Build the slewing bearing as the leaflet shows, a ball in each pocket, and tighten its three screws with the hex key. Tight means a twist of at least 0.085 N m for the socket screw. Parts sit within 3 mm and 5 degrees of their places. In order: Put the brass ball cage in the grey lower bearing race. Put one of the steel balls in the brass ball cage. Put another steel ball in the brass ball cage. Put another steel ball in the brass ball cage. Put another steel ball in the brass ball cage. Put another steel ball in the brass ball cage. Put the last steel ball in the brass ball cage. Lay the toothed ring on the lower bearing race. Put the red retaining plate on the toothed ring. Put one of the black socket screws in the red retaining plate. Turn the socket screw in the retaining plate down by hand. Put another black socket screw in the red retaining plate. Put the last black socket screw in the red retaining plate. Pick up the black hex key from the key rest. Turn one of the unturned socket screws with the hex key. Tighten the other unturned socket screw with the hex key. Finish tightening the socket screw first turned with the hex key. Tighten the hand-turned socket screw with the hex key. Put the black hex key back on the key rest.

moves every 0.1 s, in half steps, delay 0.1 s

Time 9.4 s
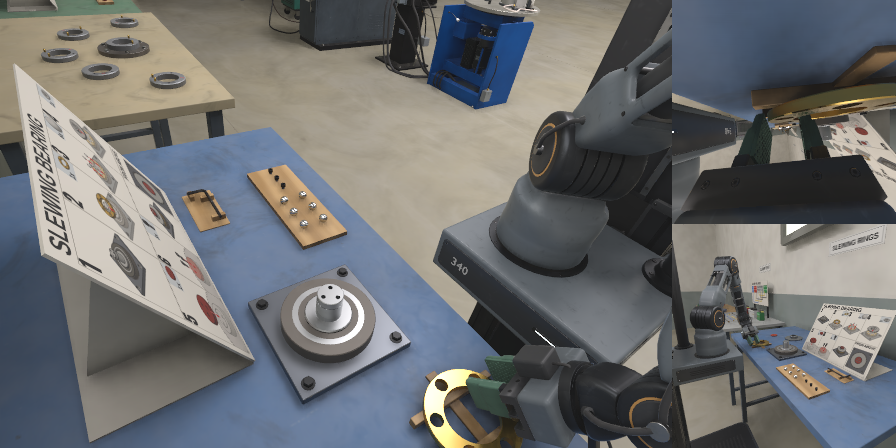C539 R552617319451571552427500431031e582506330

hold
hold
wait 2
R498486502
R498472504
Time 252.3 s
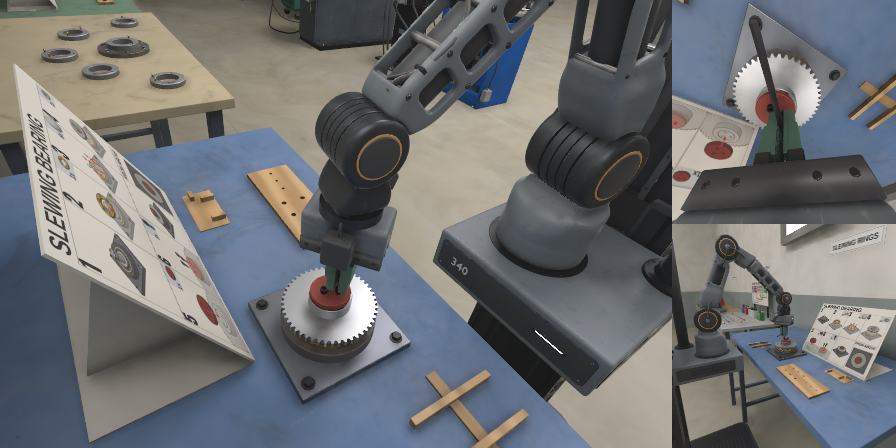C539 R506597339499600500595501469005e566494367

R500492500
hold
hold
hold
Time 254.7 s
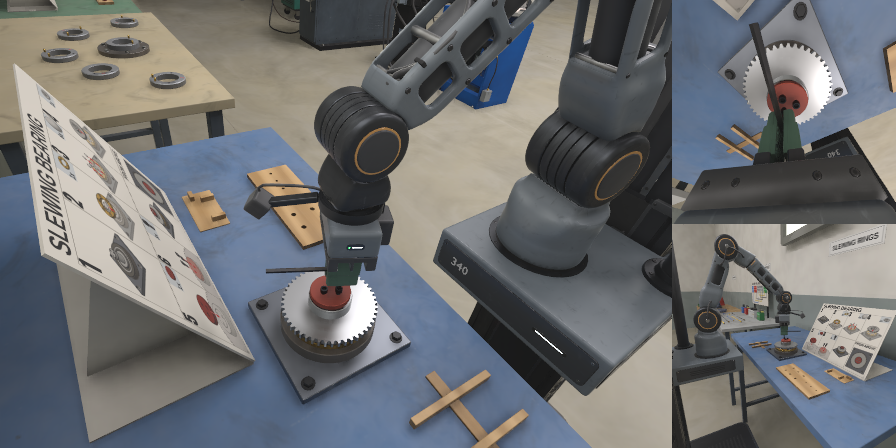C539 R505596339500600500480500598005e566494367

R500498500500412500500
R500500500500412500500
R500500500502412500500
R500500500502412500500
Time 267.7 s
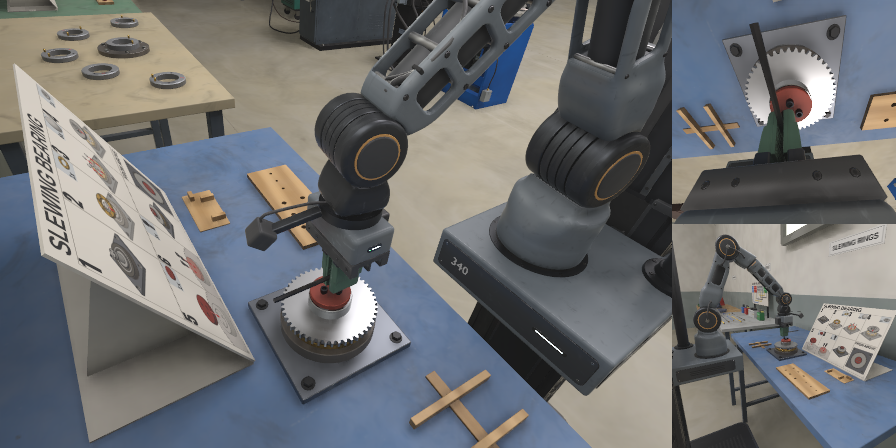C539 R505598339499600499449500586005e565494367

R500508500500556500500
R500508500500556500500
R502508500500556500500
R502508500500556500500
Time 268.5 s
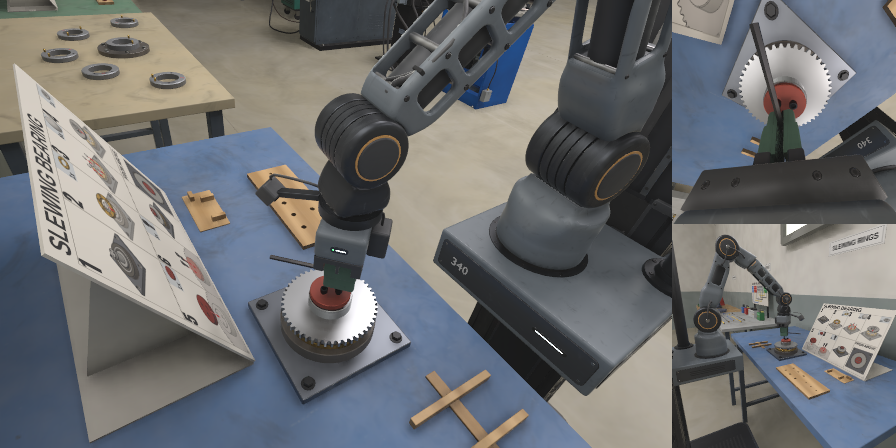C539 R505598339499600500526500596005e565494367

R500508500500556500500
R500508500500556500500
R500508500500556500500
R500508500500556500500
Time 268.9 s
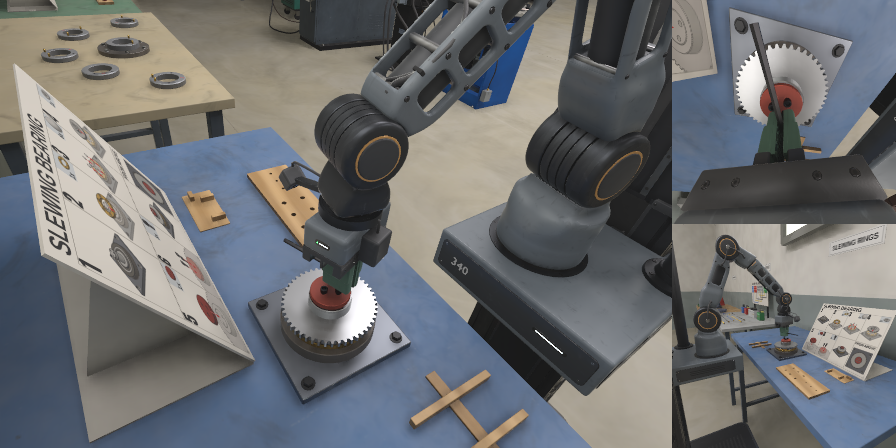C539 R505598339499600500562500579005e565494367

R500506502498556500500
R500508502498556500500
R500508500500556500500
R500508500502556498500
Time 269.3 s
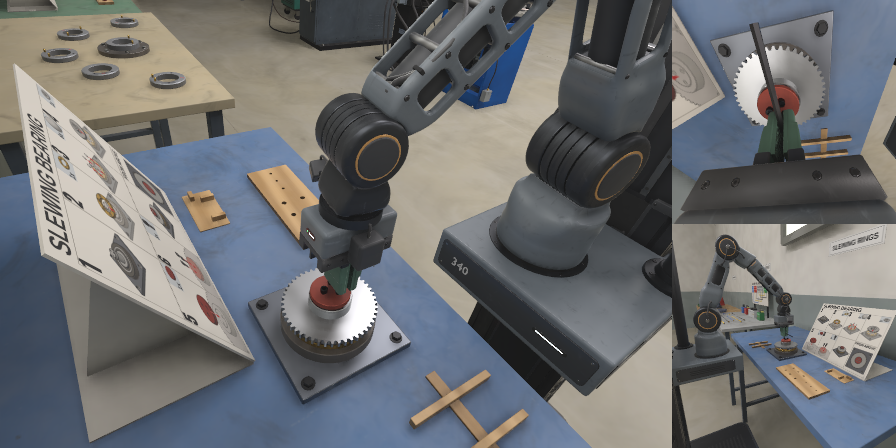C539 R506598339499600499588501548005e565494367

R500508500500556498500
R500508500500556500500
R500506500500556500500
R500508500500556500500
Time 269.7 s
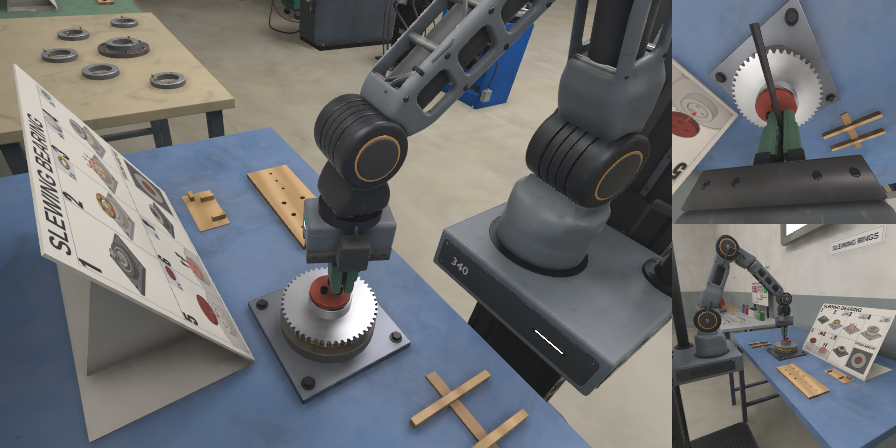C539 R506598339499600500599501510005e565494367

R500508500500556500500
R502502502500542500500
R502498502500518500500
R502498502500498500500
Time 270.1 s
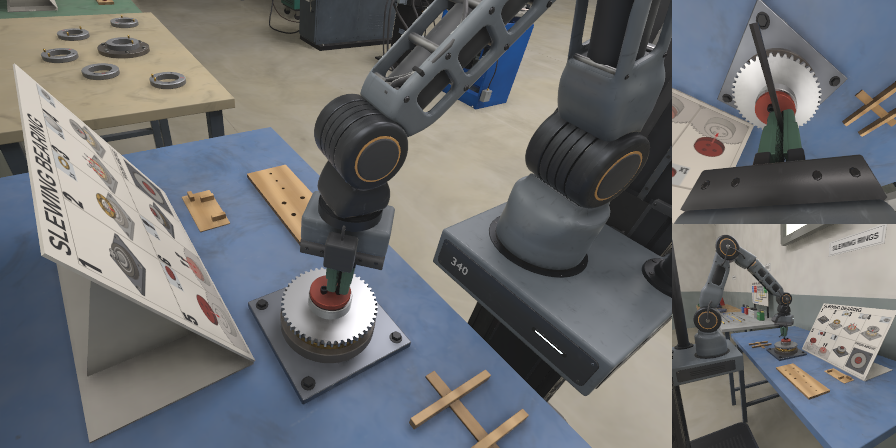C539 R506598339499600500597501477005e565494367

R502498502500492500500
R500496500500492500500
R500494500
R500494500
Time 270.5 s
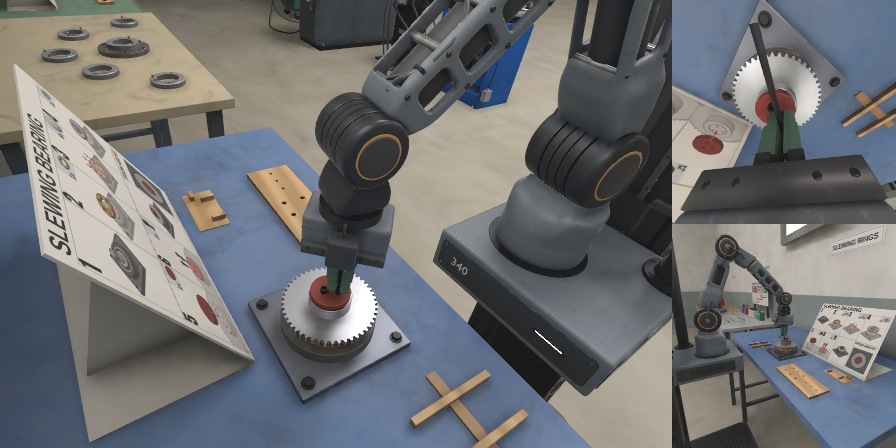C539 R506597339499600500598501482005e565494367

R500494500
R500494500
hold
hold
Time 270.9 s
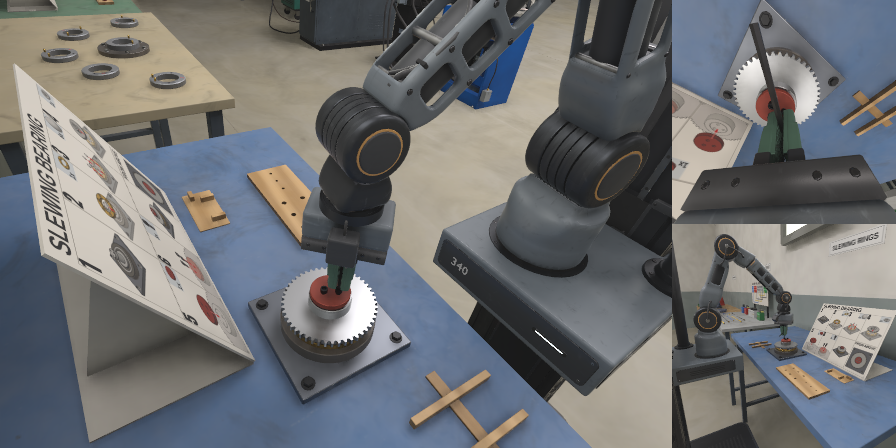C539 R506596339499600500598501482005e566494367

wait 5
R500500500500480500500
R500500500502446500500
R500500500502422500500
R500500500500414498500
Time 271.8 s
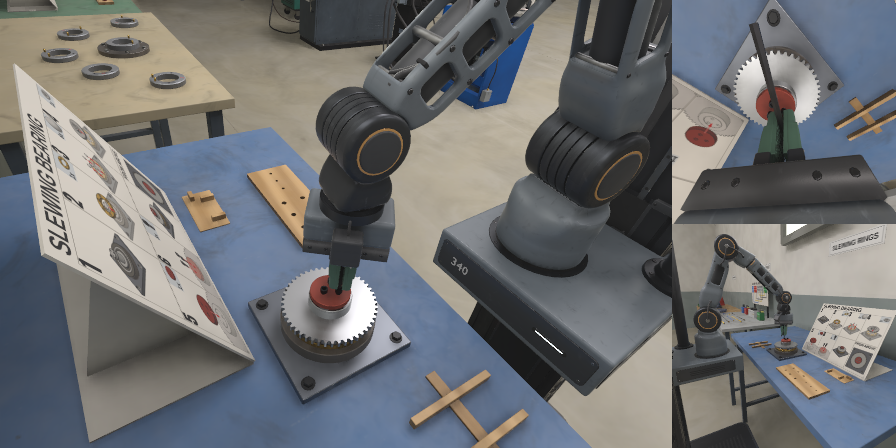C539 R506596339499600500600501499005e566494367

R500500500500412498500
R500500500500412500500
R500500500500412500500
R500500500500412500500
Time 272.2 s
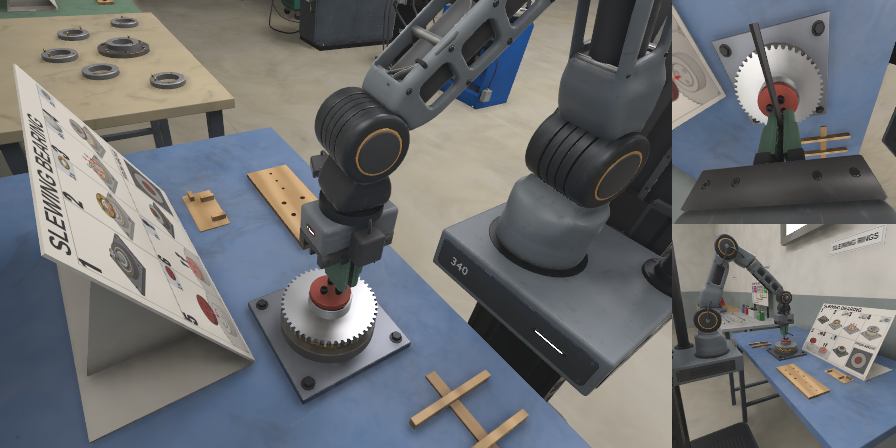C539 R506596339499600500581500558005e566494367

R500500500500412500500
R500500500500412500500
R500500500500412500500
R500500500500412500500
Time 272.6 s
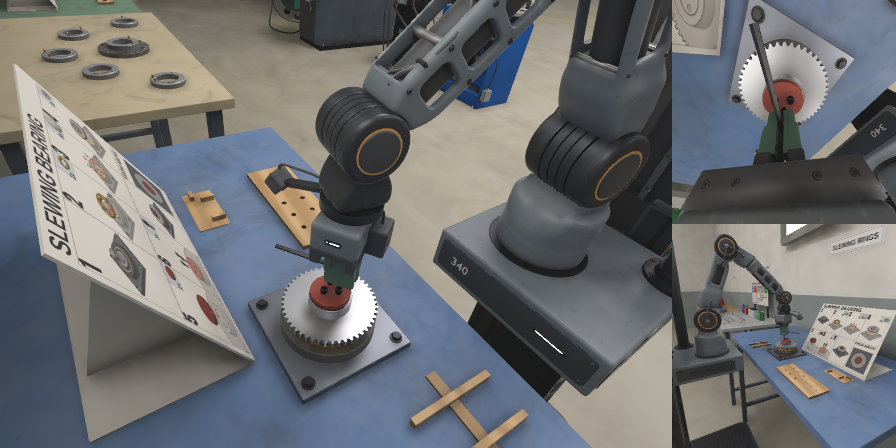C539 R506596339499600500530500595005e566494367

R500500500500412500500
R500498500502412500500
R500498500502412500500
R500500500500410500500
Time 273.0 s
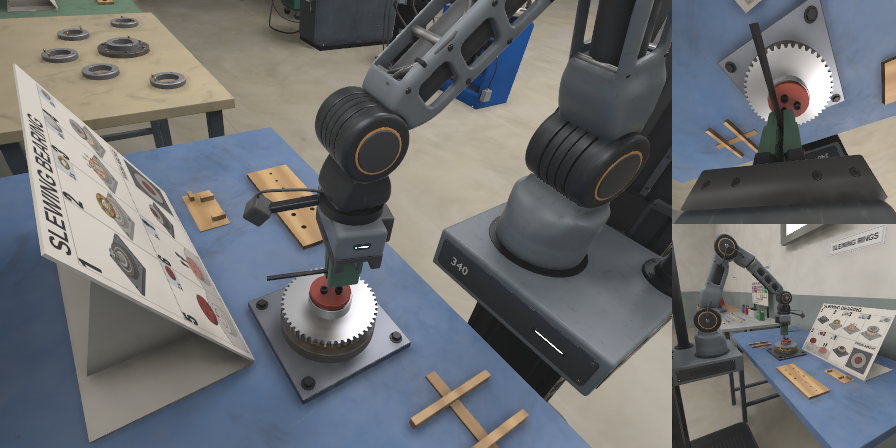C539 R506596339500600500467500595005e566494367

R500500500500410500500
R500500500500412500500
R500500500500412500500
R500500500500412500500
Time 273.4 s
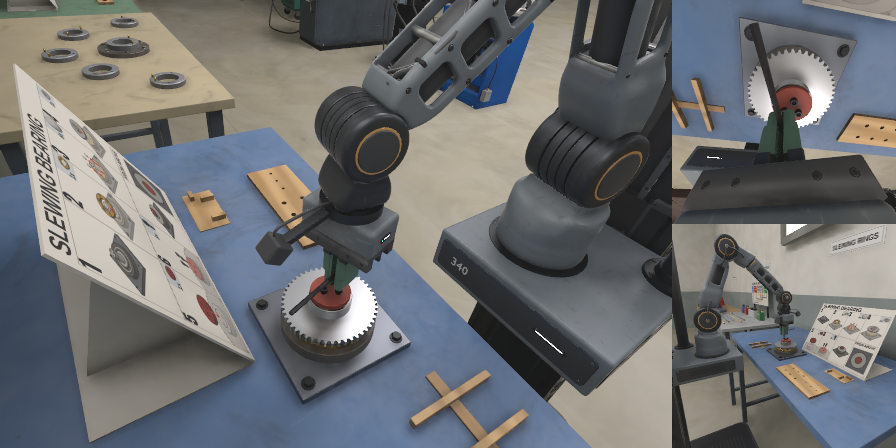C539 R506596339500600500417500556005e566494367

R500500500500430500500
R500500500500464500500
hold
hold
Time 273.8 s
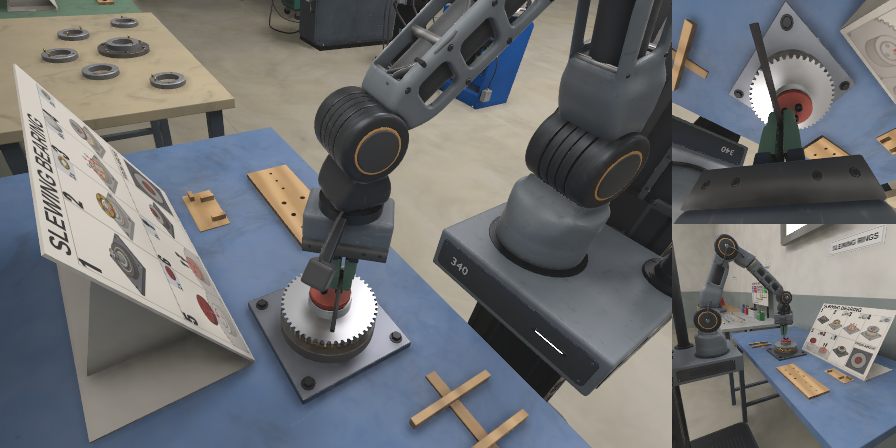C539 R506596339500600500401500511005e566494367

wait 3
R500502500
R498504500
R498506500
R500506500
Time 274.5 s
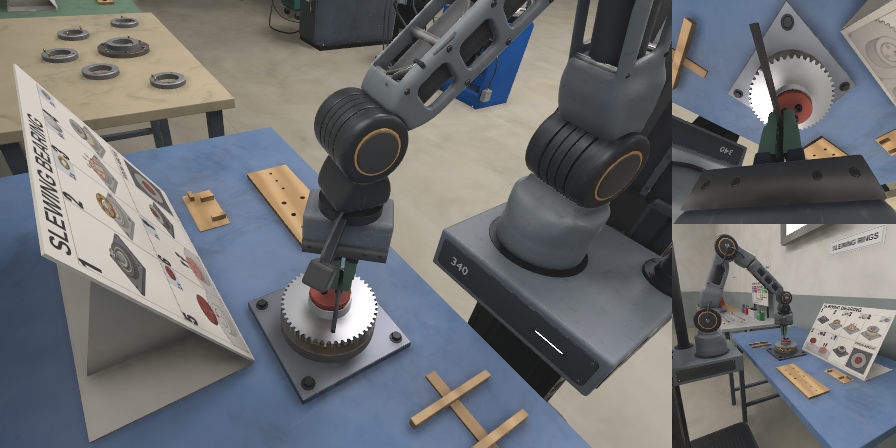C539 R506596339500600500401500511005e566494367

hold
R500504500
R500506500
hold
R500504500
hold
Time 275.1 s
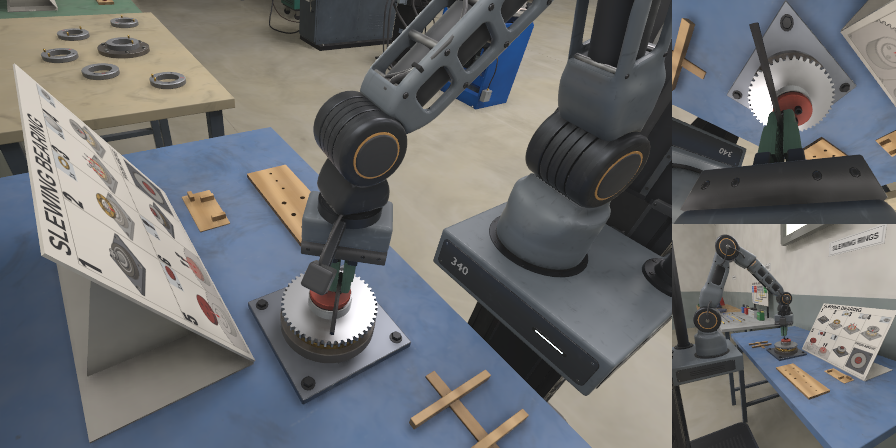C539 R505597339500600500401500511005e565494367

hold
R500498500
hold
hold
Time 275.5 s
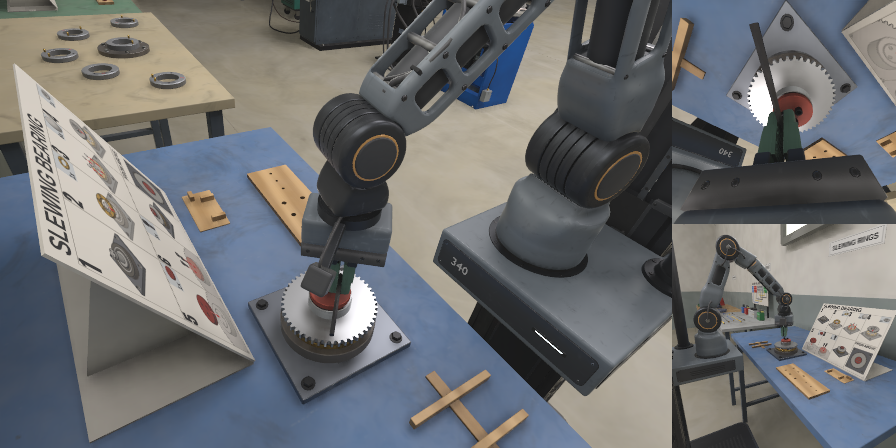C539 R505598339500600500401500511005e565494367

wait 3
R500502500
R500504500
R500504500
R500504500500504500500
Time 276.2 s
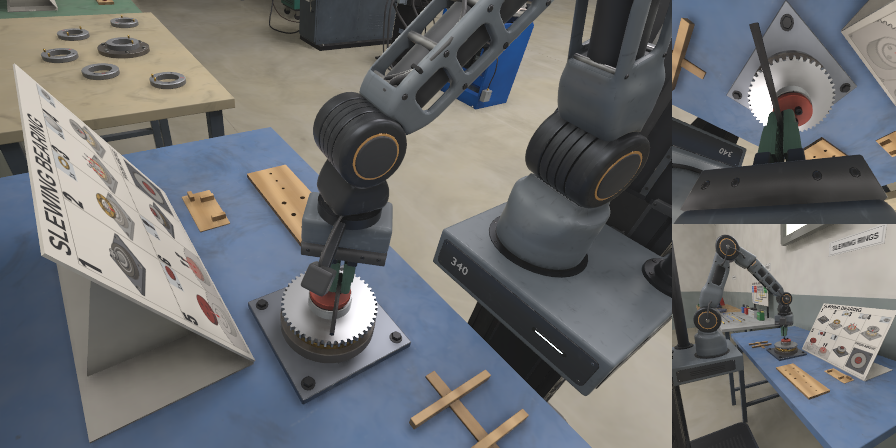C539 R505598339500600500401500511005e565494367

R500504500500510500500
R500506500500516500500
R500504500500518500500
R500500500500494500500
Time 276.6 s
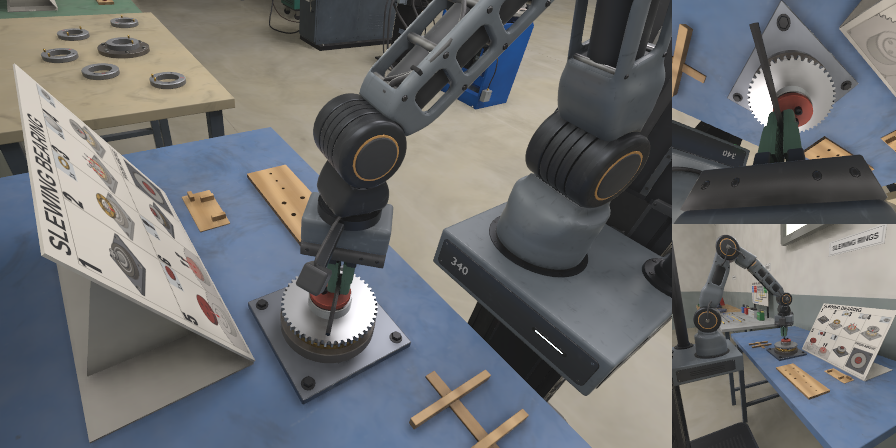C539 R505598339500600500402500518005e565494367

hold
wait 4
R500502500
R500504500
R500506500
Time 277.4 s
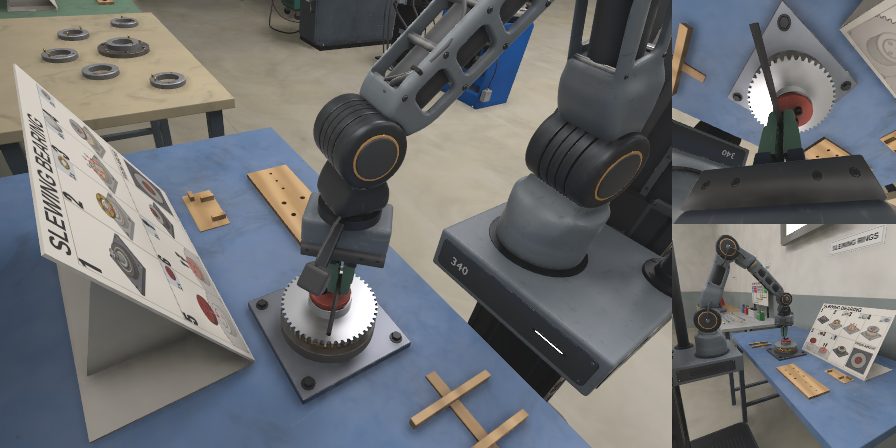C539 R505598339500600500401500515005e565494367

hold
hold
R500504500
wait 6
R500506500
R500508500
hold
R500508500500512500500
R500508500500536500500
R500506500500554500500
R500508500500562500500
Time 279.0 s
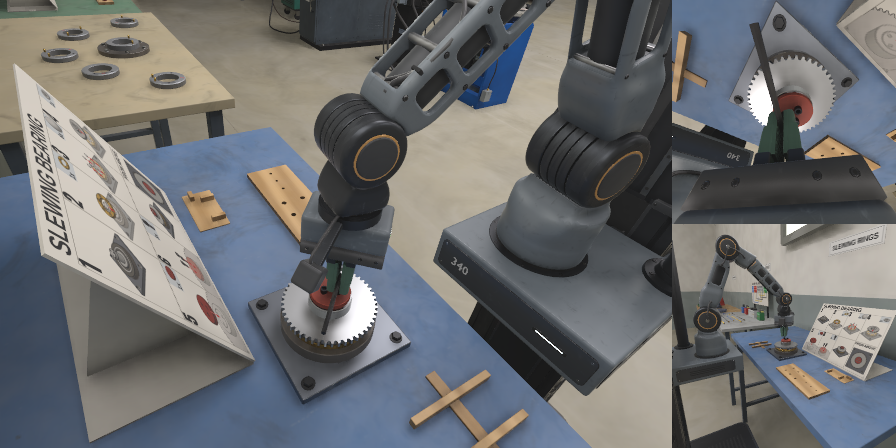C539 R505598339500600500403500526005e565494367

R500508500500562500500
R500508500500560498500
R500506500500560498500
R500508500500562500500
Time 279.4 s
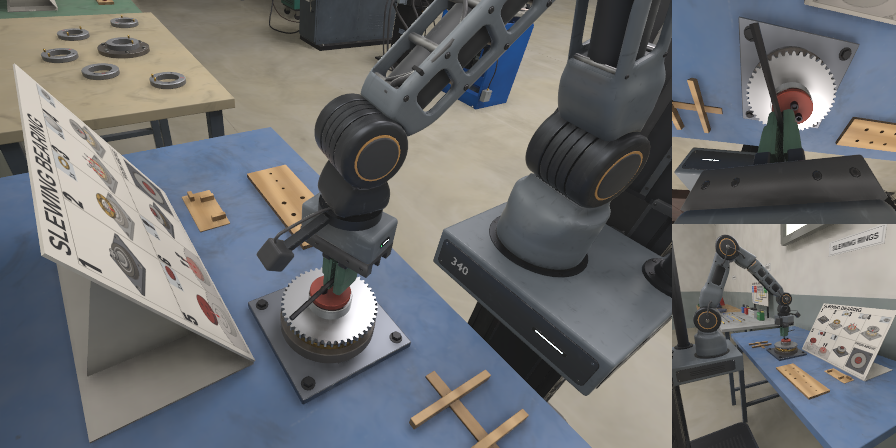C539 R505598339500600500423500564005e565494367

R500508500500562500500
R500508500500562500500
R500506500500562500500
R500508500500562500500
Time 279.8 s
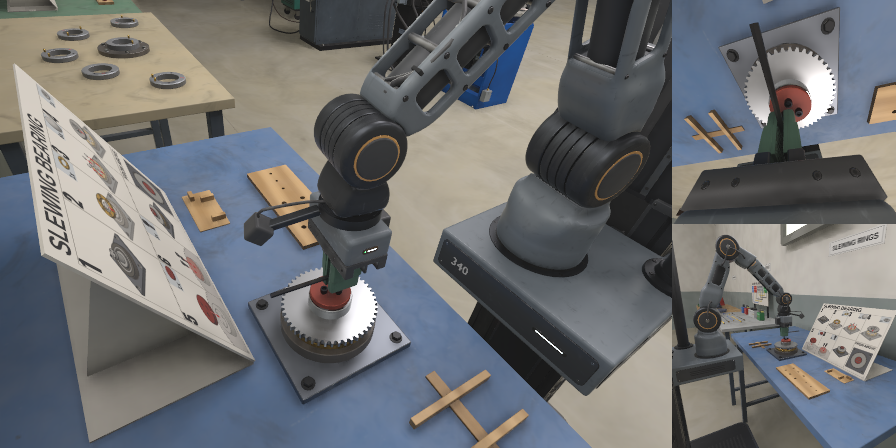C539 R505598339500600500458500591005e565494367

R500508500498562500500
R500508500498562500500
R500508500500562500500
R500506500500562500500
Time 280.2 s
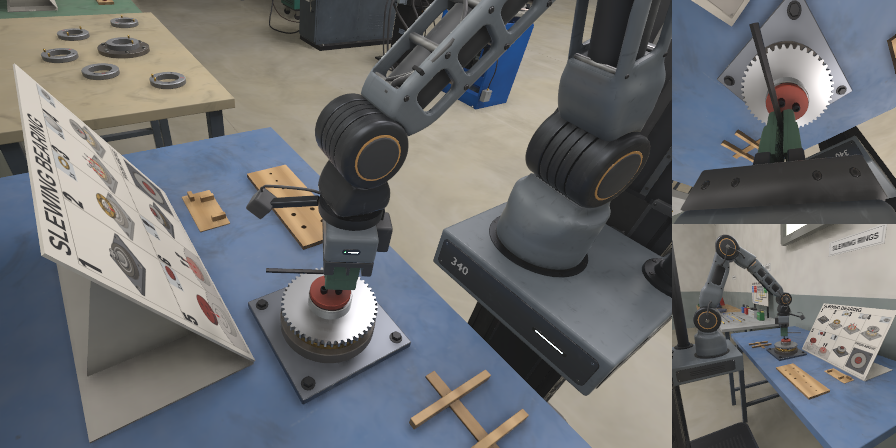C539 R505598339499600499501501600005e565494367

R500508500500562500500
R500508500498562500500
R500508500500560498500
R500508500500560498500
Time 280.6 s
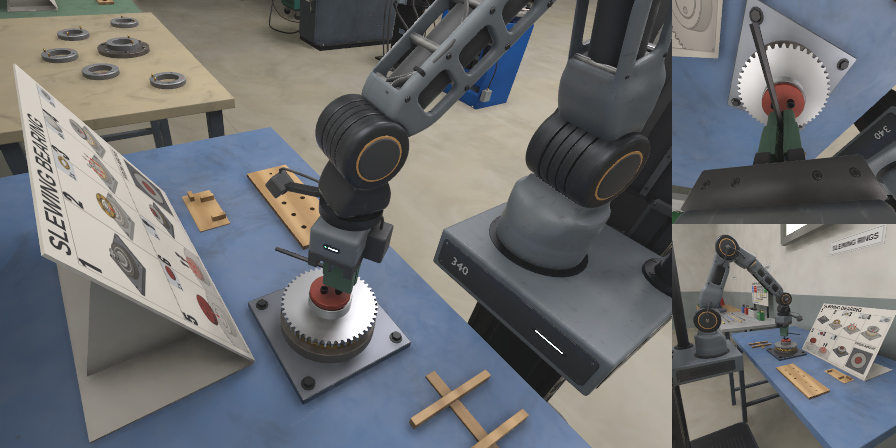C539 R505598339499600500544501590005e565494367

R502508502500562500500
R500508502500562500500
R500508502500562500500
R502508500500562500500
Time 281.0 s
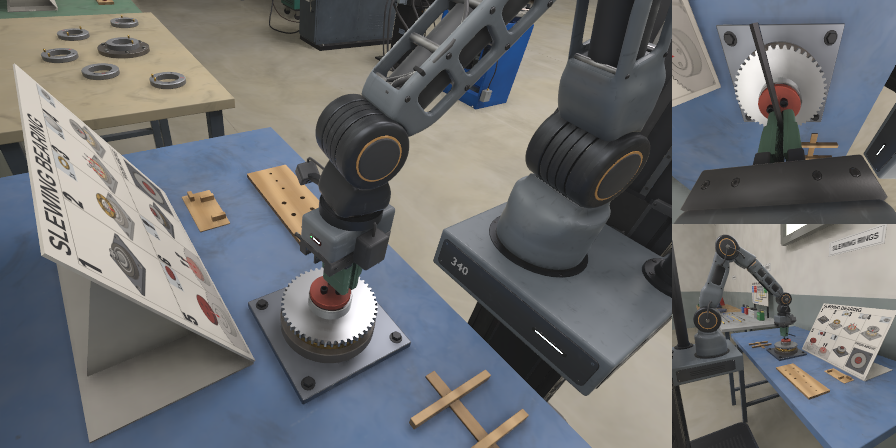C539 R505598339499600500578501563005e565494367

R500508500500562500500
R500508500500562498500
R500508500500562500500
R500508500500562500500
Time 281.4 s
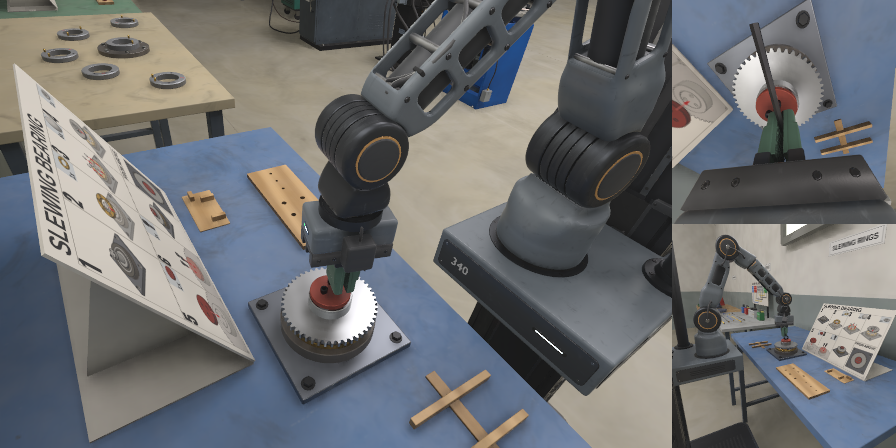C539 R506598339499600500597501523005e565494367

R500508500500562500500
R500508502498562500500
R500508502498560500500
R500506500500560500500
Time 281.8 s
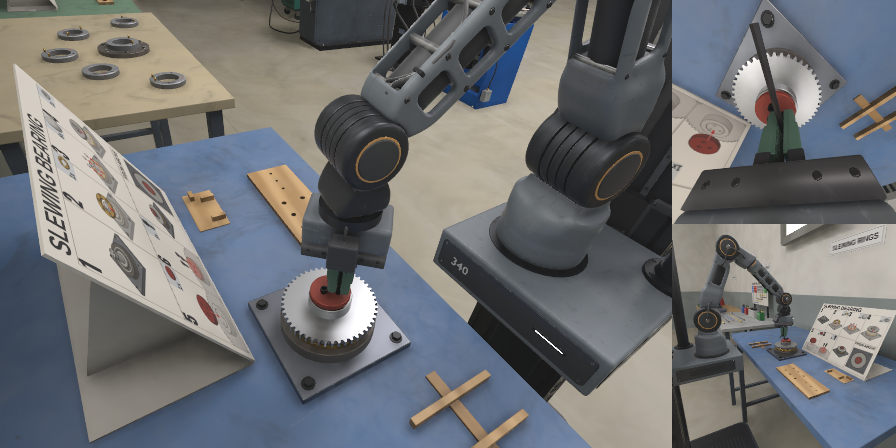C539 R506598339499600500598501480005e565494367

R500502500502546498500
R502500500500520500500
R502498500500500500500
R502498500500492500500
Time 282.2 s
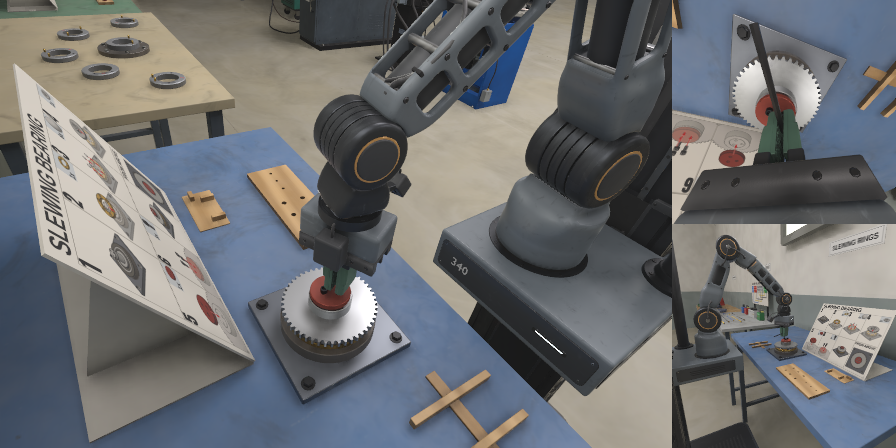C539 R506598339499600500587501451005e565494367

R500498500500492500500
R500496500
R500494500
R500492500
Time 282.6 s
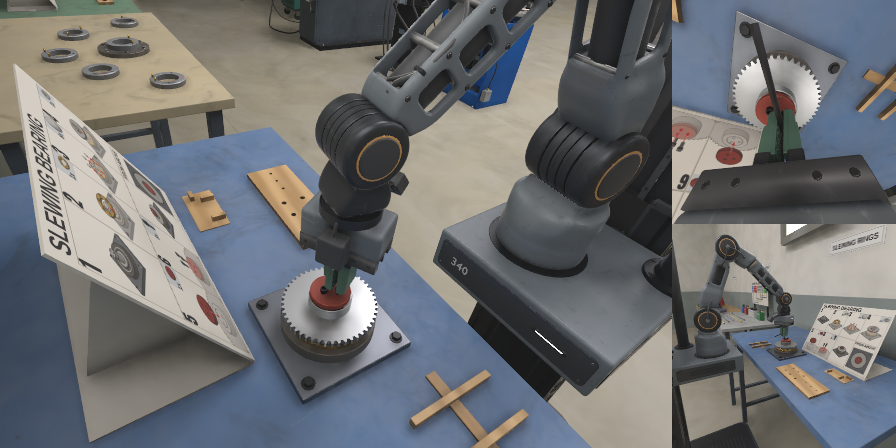C539 R506598339499600500589501455005e565494367

hold
hold
hold
hold
hold
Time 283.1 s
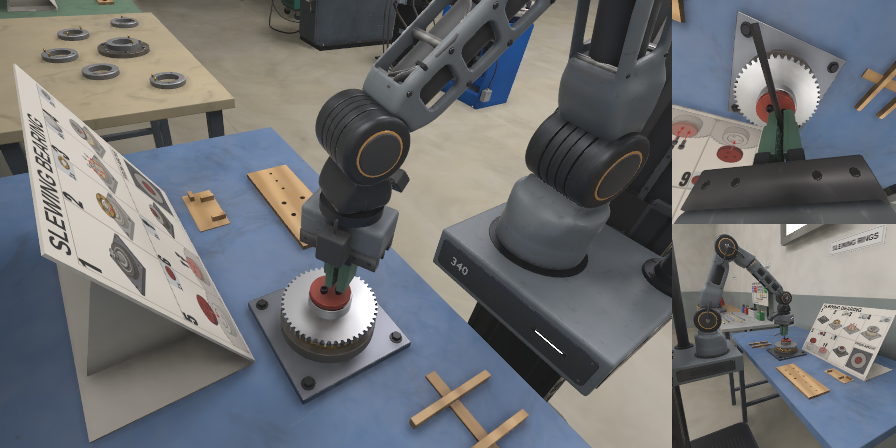C539 R506597339499600500589501455005e566494367

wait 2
R500498500500482498500
R500498500502450498500
R500500500502426500500
R500500500500418500500
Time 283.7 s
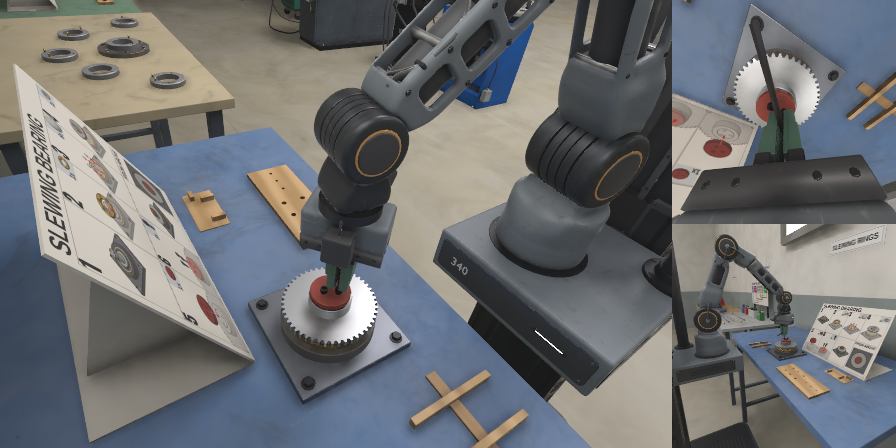C539 R506596339500600501597501477005e566494367

R500500500500416500500
R500500500500416500500
R500500500500416500500
R500500500500416500500
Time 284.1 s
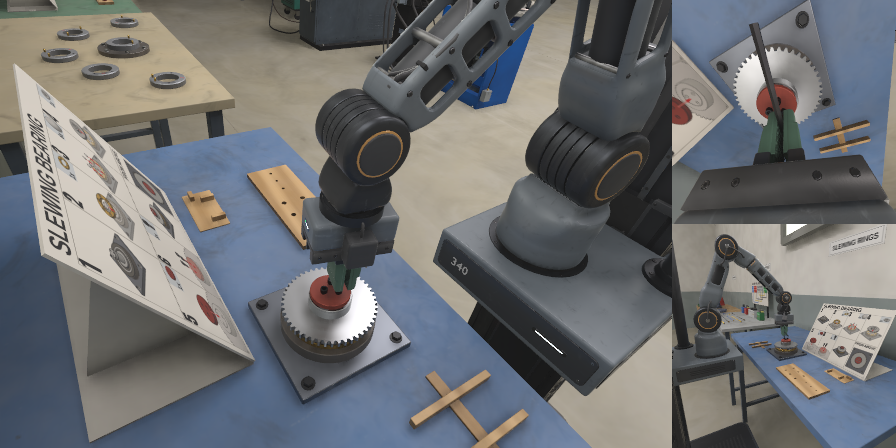C539 R506596339499600500593501537005e566494367

R500500500500418500500
R498500500500418498500
R498500500500416498500
R500500500500416500500
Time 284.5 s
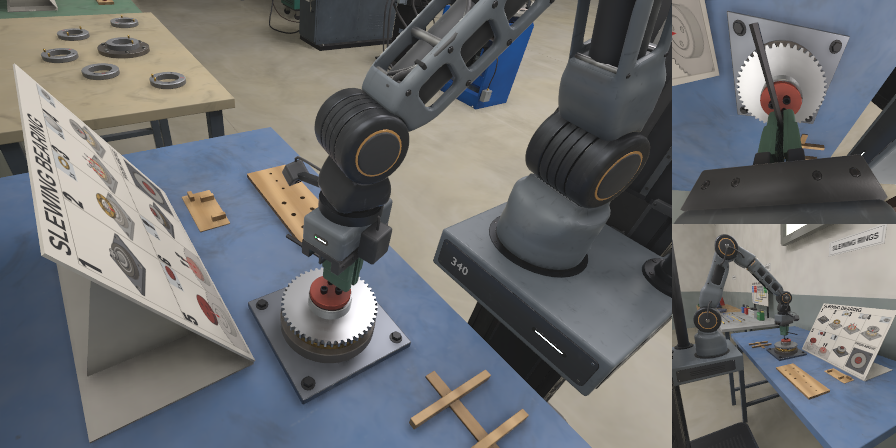C539 R505596339500600500556500583005e566494367

R500500500500416500500
R500500500500416500500
R500500500500416500500
R500500500500416500500
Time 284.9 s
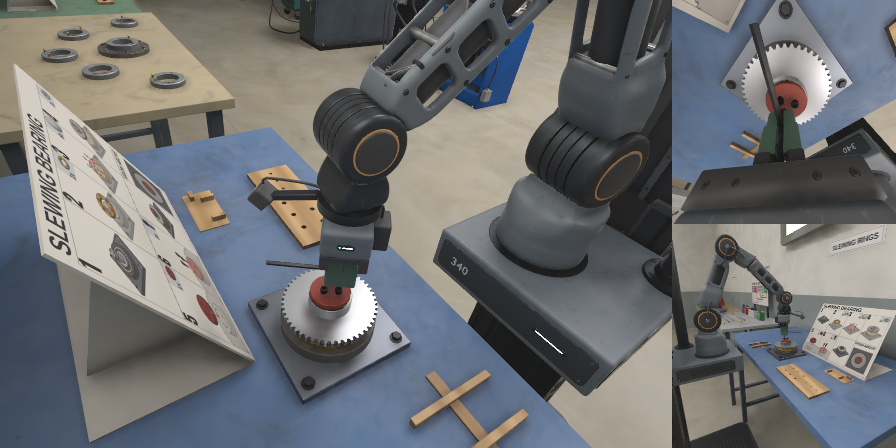C539 R505597339500600500498500600005e566494367

R500500500500416500500
R500500500500416500500
R500500500500416500500
R502500500500418500500
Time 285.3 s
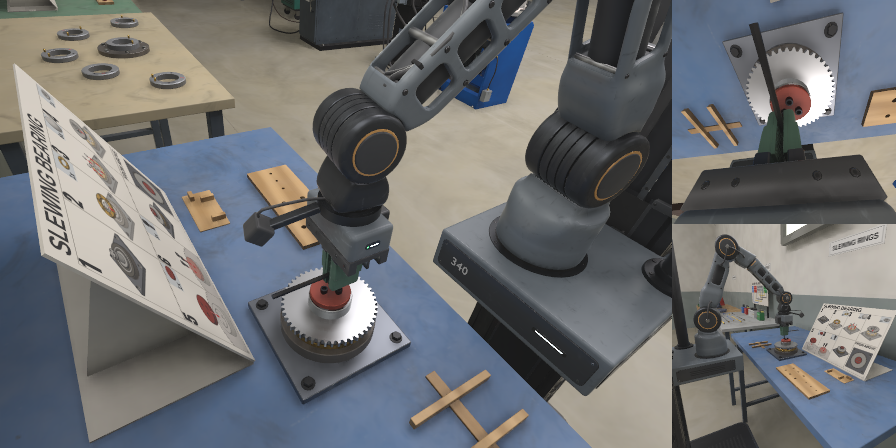C539 R505596339500600499441501581005e566494367

R500500500500418500500
R500500500500416502500
R500500500500416502500
R500500500502416500500
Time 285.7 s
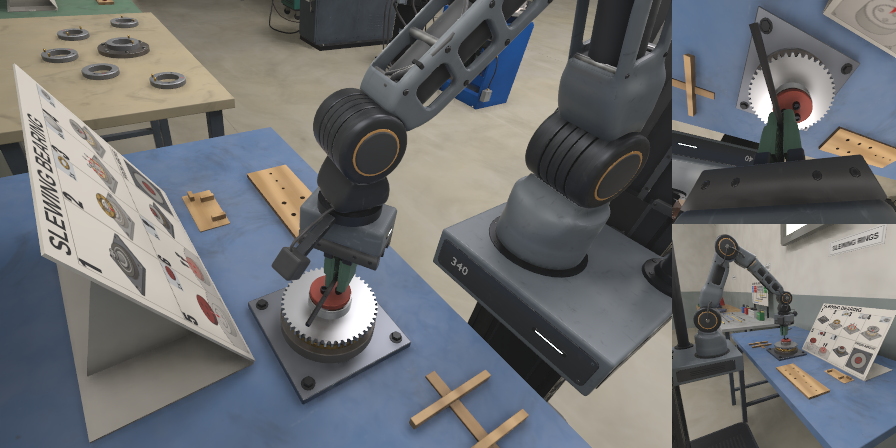C539 R505597339500600499406500533005e566494367

R500498500502416500500
R500500500500416500500
R500500500500416500500
R500500500500418500500
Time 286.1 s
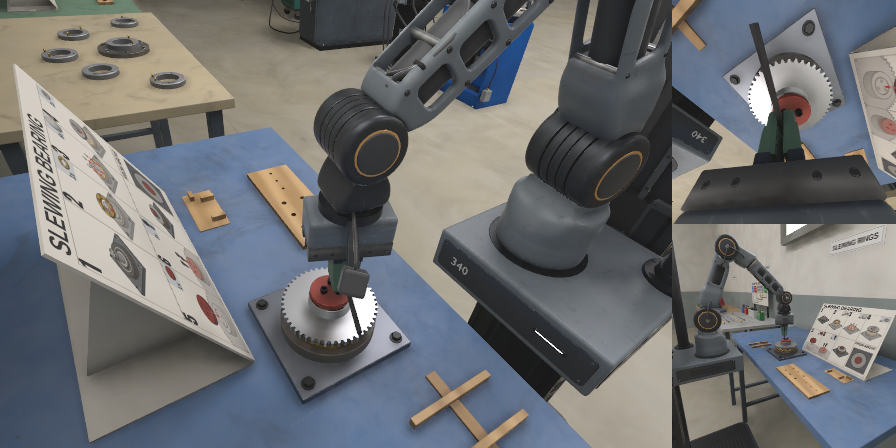C539 R506596339500600500404500473005e566494367

R500500500500436500500
R500500500500466500500
hold
hold
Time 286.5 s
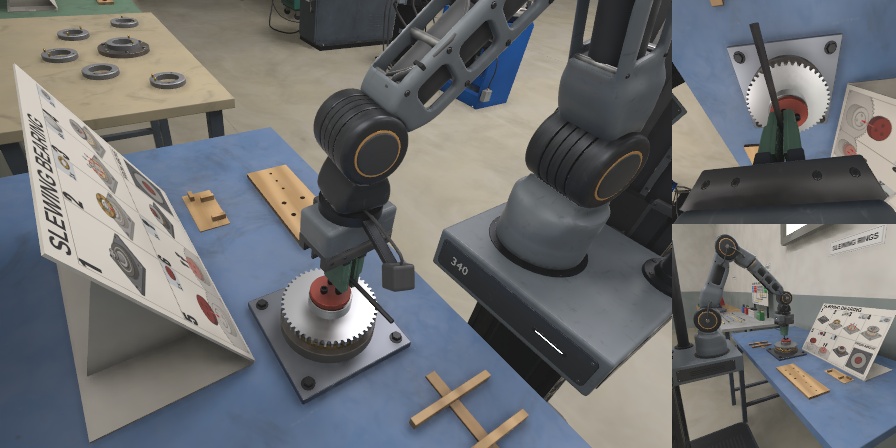C539 R506597339500600500420500439005e566494367

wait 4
R500500502
hold
hold
hold
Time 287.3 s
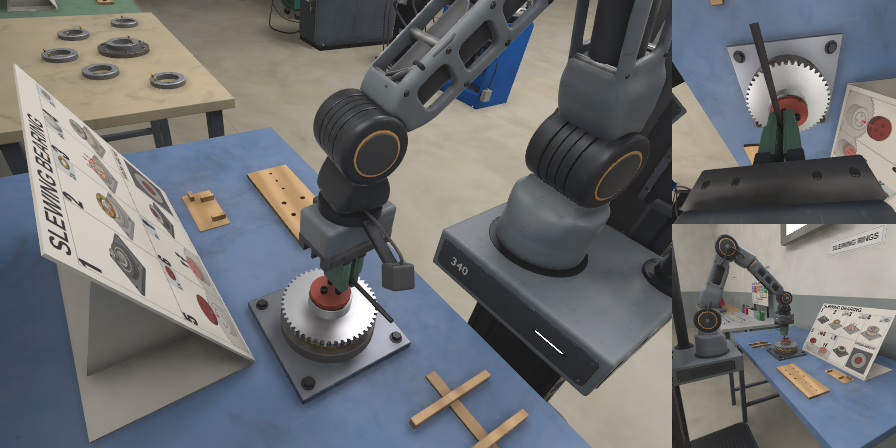C539 R506597339500600500420500440005e566494367

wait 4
R502500500
R502502500
R500504500
R500506500
hold
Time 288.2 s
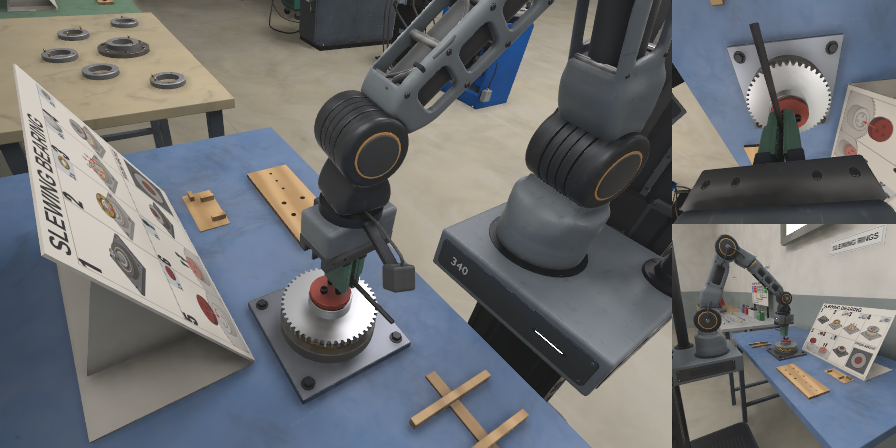C539 R506597339500600500420500440005e565494367

R500504500
R500506500
hold
R500504500
hold
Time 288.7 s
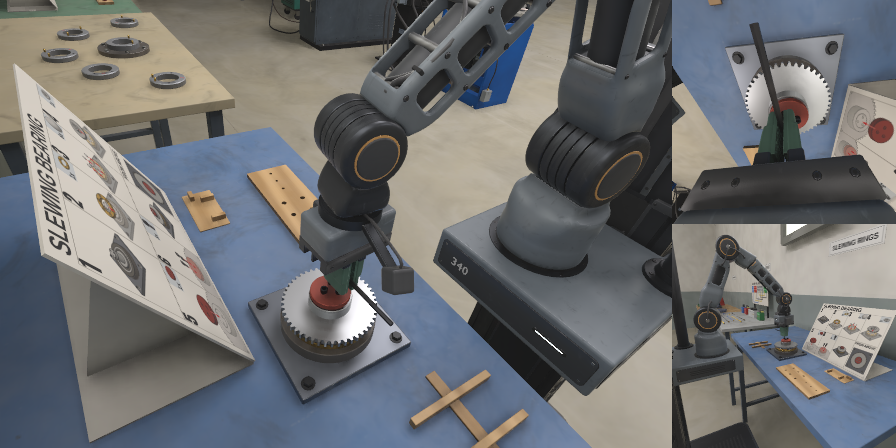C539 R506598339500600500420500440005e565494367

R500500500
R500502500
R500504500
R500508502
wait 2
R500508500500512498500
R500508500500534498500
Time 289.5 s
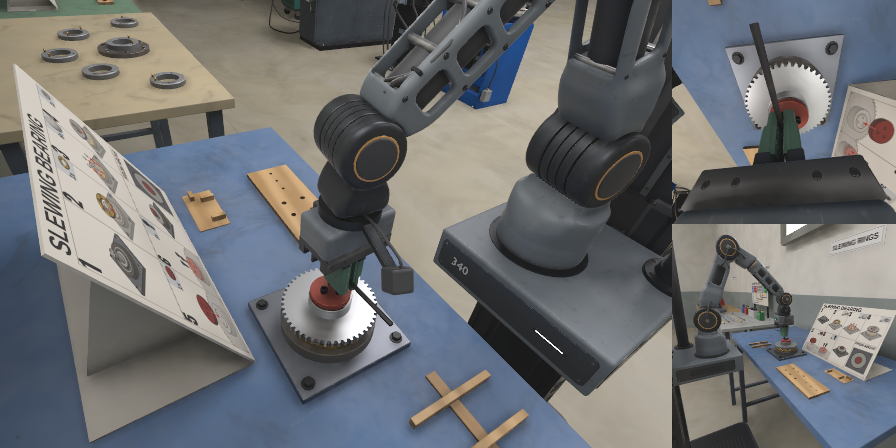C539 R506598339500600500420500440005e565494367

R500506500500552500500
R500506500500560500500
R500508500500560500500
R500508500500560500500
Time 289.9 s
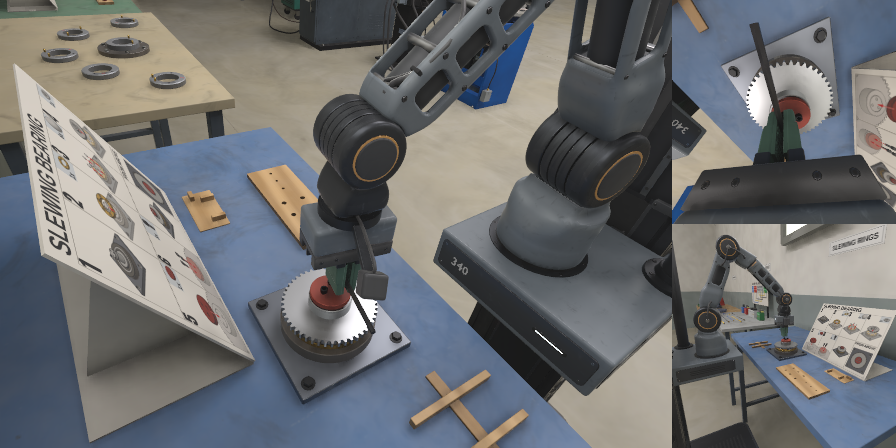C539 R506598339500600500405500467005e565494367

R500506500500560500500
R502506500500560500500
R502508500500560500500
R500508500500558498500
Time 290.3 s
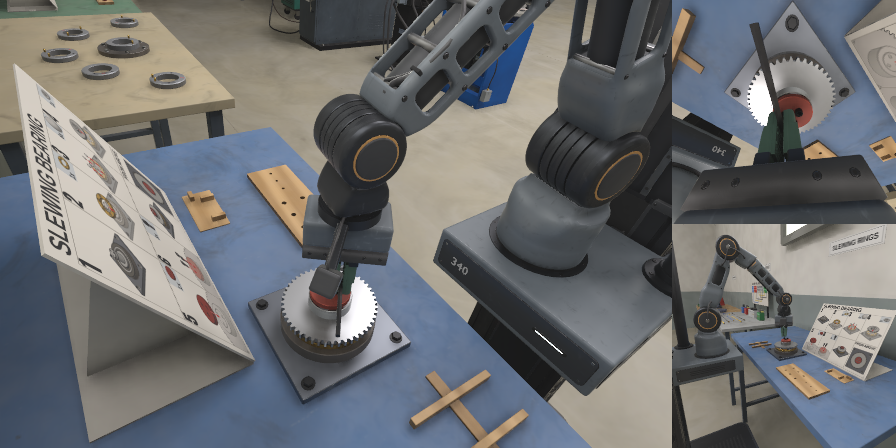C539 R506598339500600499400500510005e565494367

R500508500500558498500
R500508500500560498500
R500506500500560500500
R502508500500560500500
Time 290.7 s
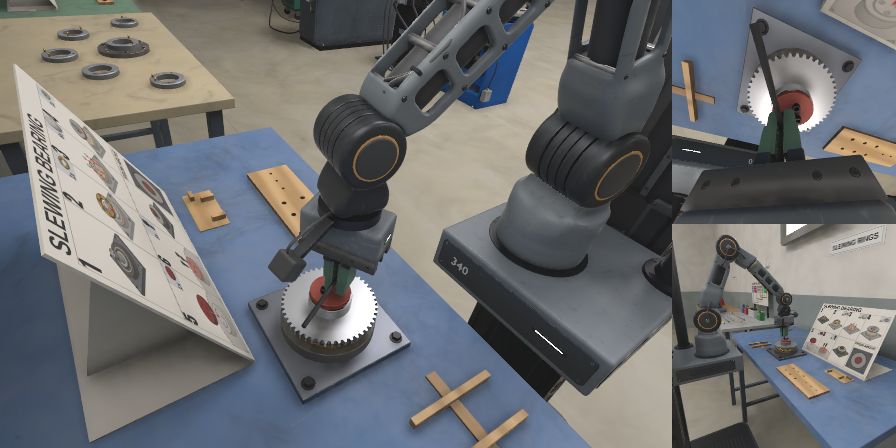C539 R505598339500600500413500550005e565494367

R502508500500560500500
R500506500500560498500
R500508500500560498500
R502508500500558500500
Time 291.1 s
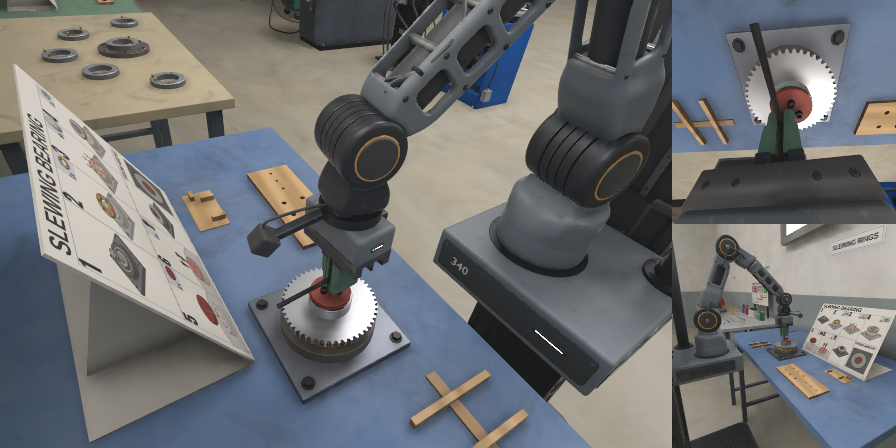C539 R505598339500600500442500581005e565494367

R500508500500558500500
R502508500500560500500
R500506500500560498500
R500508500500560498500
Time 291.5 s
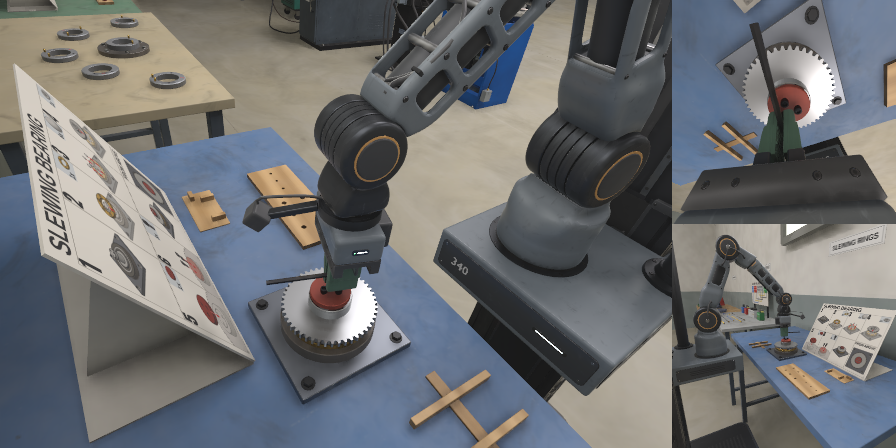C539 R505598339499600500480500598005e565494367

R500508500500560500500
R500508500500558500500
R500508500500560500500
R500506500500560500500
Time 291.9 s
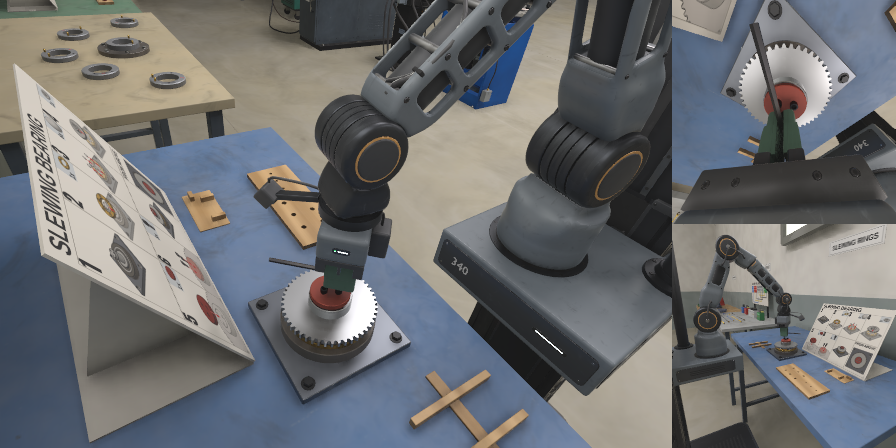C539 R505598339499600500522500597005e565494367

R500508500500560500500
R500508500500560500500
R500508500500560500500
R500506500500558500500
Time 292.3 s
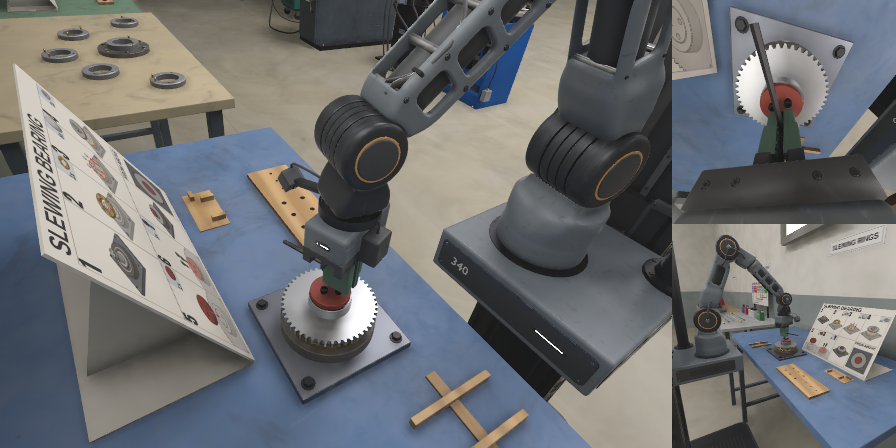C539 R505598339499600500561500579005e565494367

R500508500498558500500
R500508500498560500500
R500506500500560500500
R500508500500560500500
